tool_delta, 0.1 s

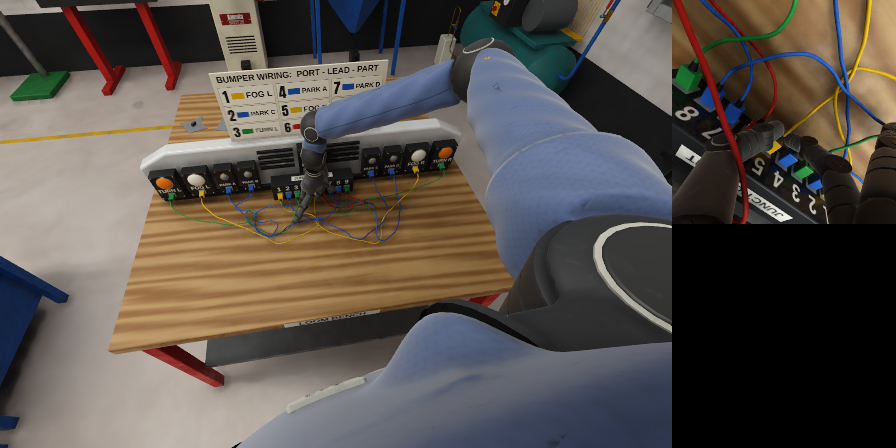R -79 853 770, -4 98 22, -66 14 -74, 57, tips 0 -11 176, 15 125 157, -15 11 178. Base. Head -30 53. Camera 1751, 0 80 60, 100 0 0

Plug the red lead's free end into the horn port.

R492493501500500500501t500499500i500501499m500500500 B500500500
